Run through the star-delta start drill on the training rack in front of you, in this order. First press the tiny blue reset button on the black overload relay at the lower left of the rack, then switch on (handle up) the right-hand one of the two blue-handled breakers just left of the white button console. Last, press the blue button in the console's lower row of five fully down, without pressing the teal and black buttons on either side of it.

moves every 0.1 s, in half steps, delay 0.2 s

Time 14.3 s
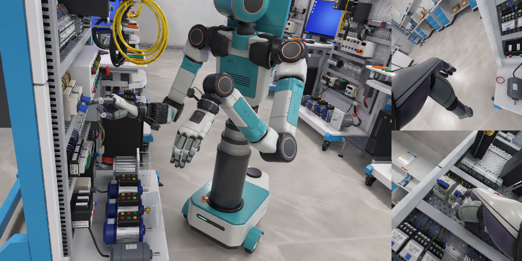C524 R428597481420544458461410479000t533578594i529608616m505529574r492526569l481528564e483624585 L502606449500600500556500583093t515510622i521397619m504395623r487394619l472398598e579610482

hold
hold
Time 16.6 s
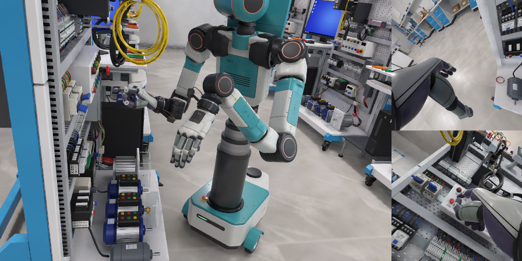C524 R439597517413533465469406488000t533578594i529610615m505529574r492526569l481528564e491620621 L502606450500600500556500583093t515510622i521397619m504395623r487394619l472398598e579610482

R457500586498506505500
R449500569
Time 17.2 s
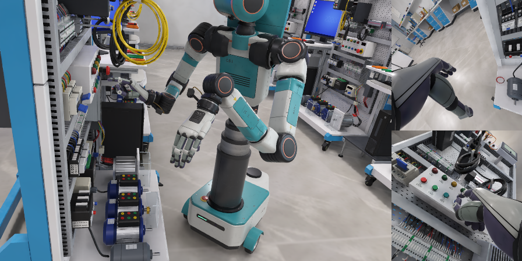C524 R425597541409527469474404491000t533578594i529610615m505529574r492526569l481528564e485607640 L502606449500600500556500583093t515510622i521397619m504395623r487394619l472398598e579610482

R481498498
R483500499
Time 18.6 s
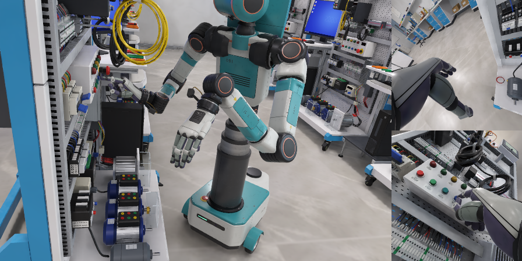C524 R424597541409527469474404492000t533578594i528610616m505529574r492526569l481528564e486607641 L502606449500600500556500583093t515510622i521397619m504395623r487394619l472398598e579610482

R566498514
R544500509
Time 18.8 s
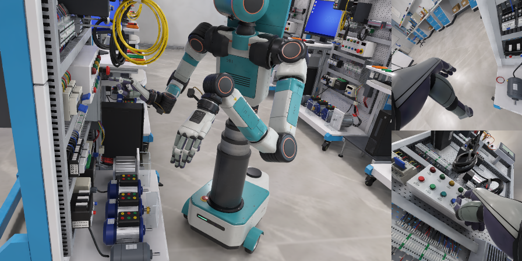C524 R434597543409528469474404492000t533578594i528610616m505529574r492526569l481528564e492607643 L502606449500600500556500583093t515510622i521397619m504395623r487394619l472398598e579610482

hold
hold
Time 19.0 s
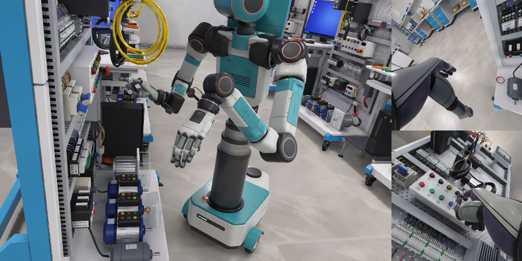C524 R440597544409528469473404492000t533578594i529610616m505529574r492526569l481528564e495607644 L502606449500600500556500583093t515510622i521397619m504395623r487394619l472398598e579610482

hold
hold
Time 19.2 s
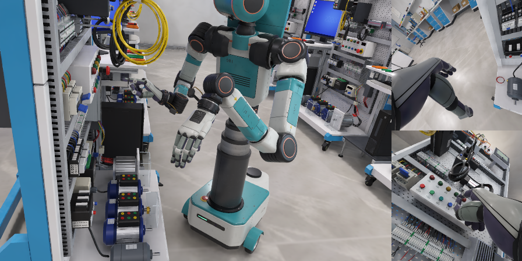C524 R441597544409528469474404492000t533578594i529610616m505529574r492526569l481528564e495607644 L502606449500600500556500583093t515510622i521397619m504395623r487394619l472398598e579610482

hold
hold
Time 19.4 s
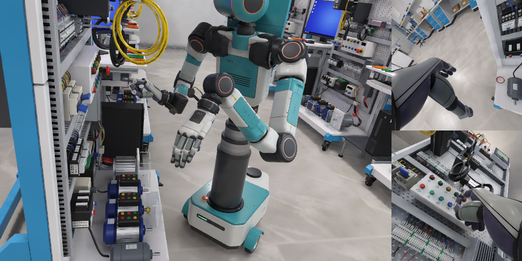C524 R441597544409528469474404492000t533578594i529610616m505529574r492526569l481528564e495607644 L502606450500600500556500583093t515510622i521397619m504395623r487394619l472398598e579610482

R502500501
hold
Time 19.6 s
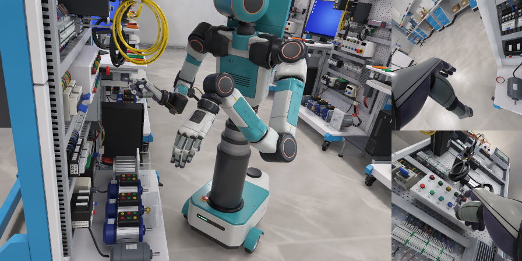C524 R441597544409528469474404492000t533578594i529610616m505529574r492526569l481528564e495607644 L502606449500600500556500583093t515510622i521397619m504395623r487394619l472398598e579610482

hold
hold
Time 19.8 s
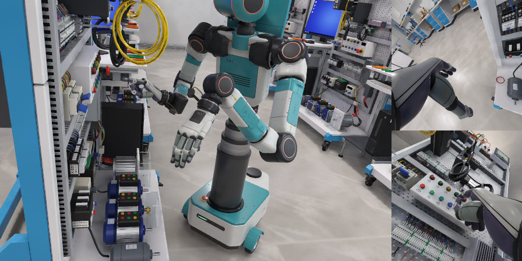C524 R441597544409528469474404492000t533578594i529610616m505529574r492526569l481528564e495607644 L502606449500600500556500583093t515510622i521397619m504395623r487394619l472398598e579610482

hold
hold
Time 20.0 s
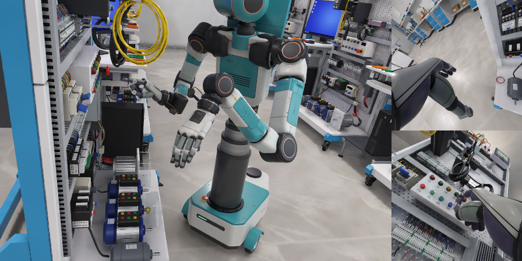C524 R441597544409528469474404492000t533578594i529610616m505529574r492526569l481528564e495607644 L502606449500600500556500583093t515510622i521397619m504395623r487394619l472399598e579610482

R501500503
hold
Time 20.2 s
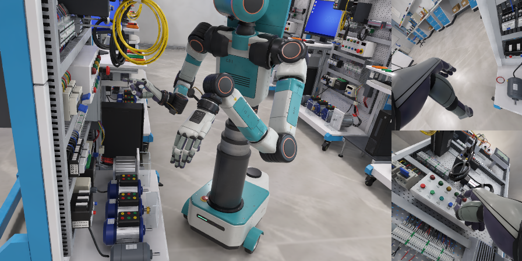C524 R441597544409528469474404492000t533578594i529610616m505529574r492526569l481528564e495607644 L502606449500600500556500583093t515510622i521397619m504395623r487394619l472398598e579610482

hold
hold
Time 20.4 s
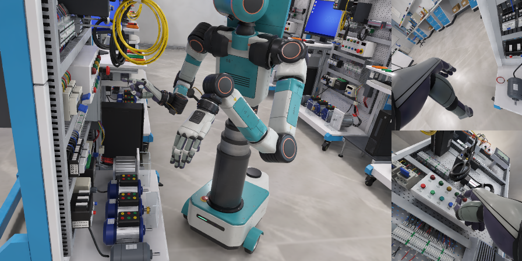C524 R441597545409528469474404492000t533578594i529610616m505529574r492526569l481528564e495607645 L502606450500600500557500582093t515510622i521397619m504395623r487394619l472398598e579610482

R501498498
R501498498
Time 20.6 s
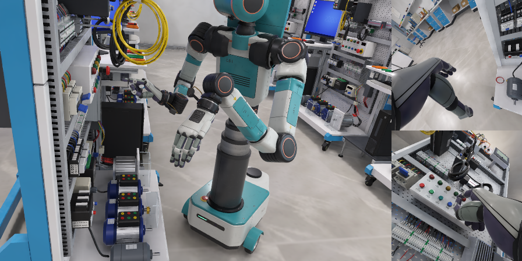C524 R441597545409528469474404492000t533578594i529610616m505529574r492526569l481528564e496607645 L502606450500600500557500582093t515510622i521397619m504395623r487394619l472398598e579610482

R501498498
R500500500 L499500502
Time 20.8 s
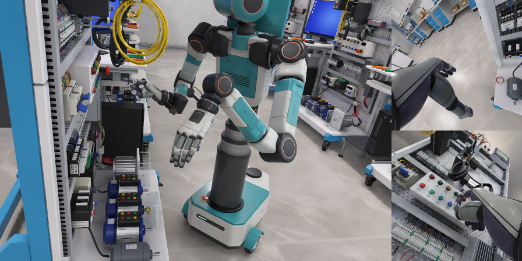C524 R441597544409528469474404492000t533578594i529610616m505529574r492526569l481528564e495607645 L502606449500600500556500583093t515510622i521397619m504395623r487394619l472398598e579610482

R499500502 L495500502
hold
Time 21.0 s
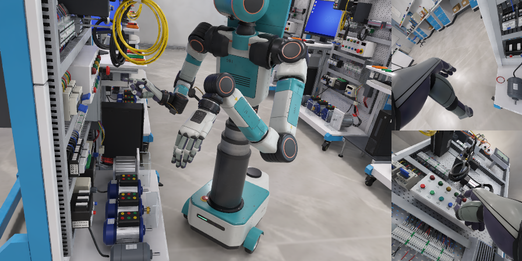C524 R442597544409528469474404492000t533578594i529610616m505529574r492526569l481528564e495607644 L503606449500600500556500583093t515510622i521397619m504395623r487394619l472398598e579610482

L500498500
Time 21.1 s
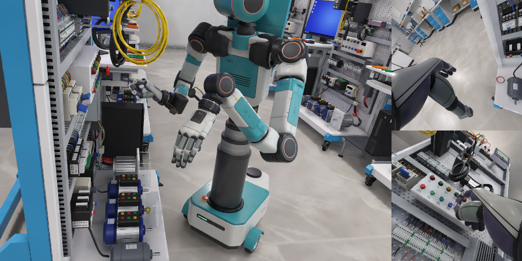C524 R441597544409528469474404492000t533578594i529610616m505529574r492526569l481528564e495607644 L502606450500600500556500583093t515510622i521397619m504395623r487394619l472398598e579610482

hold
hold
hold
hold
hold
hold
R500500500
L500500500
hold
hold
hold
hold
hold
hold
hold
hold
hold
hold
hold
hold
hold
hold
hold
hold
L498498504
hold
R501498503
R501498498 L501500498
L503500497
hold
hold
R500500500
hold
hold
hold
hold
hold
R500500500
hold
hold
hold
hold
hold
hold
hold
hold
hold
hold
hold
hold
hold
hold
hold
hold
R502498501
hold
hold
hold
L500500500
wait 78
done
